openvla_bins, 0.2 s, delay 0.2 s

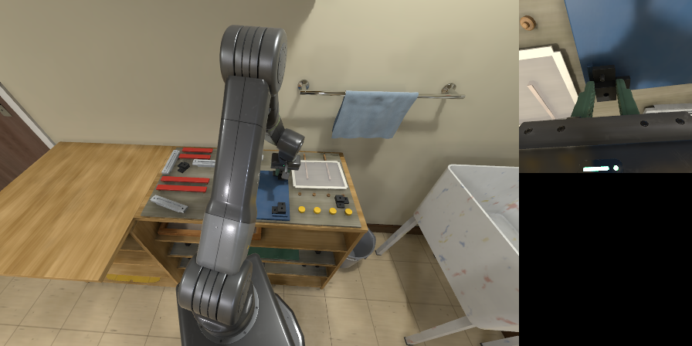R 97 -1 902, -5 46 89, -100 -8 -2, 29. Base. Camera 1486, 0 -69 -72

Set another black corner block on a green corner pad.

128 129 129 128 128 128 45 128 128 128
